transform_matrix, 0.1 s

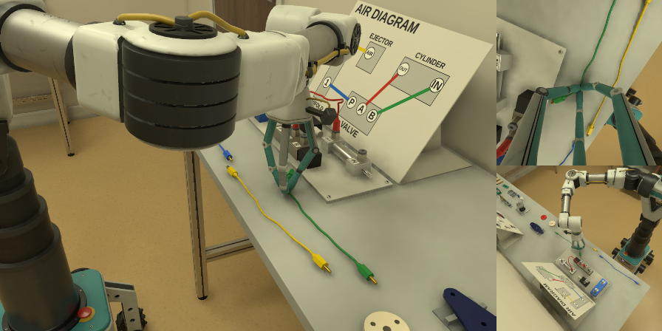R 514 -286 18, 1 -1 -100, -99 15 -1, 3, tips 0 -4 201, 8 6 201, -8 5 200. Base. Camera 162 -897 494, 35 78 -52, 91 -41 0
matrix: -0.147 -0.989 0.010 0.514 -0.989 0.147 -0.006 -0.286 0.005 -0.011 -1.000 0.018; gripper: 0.003; thumb: 0.000 -0.004 0.201; index: 0.008 0.006 0.201; middle: -0.008 0.005 0.200
base: 0.000 0.000 0.000

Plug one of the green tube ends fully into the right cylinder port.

matrix: -0.120 -0.993 0.001 0.508 -0.993 0.120 -0.001 -0.286 0.001 -0.001 -1.000 0.013; gripper: 0.016; thumb: 0.000 0.013 0.193; index: -0.013 -0.007 0.190; middle: 0.014 -0.008 0.191
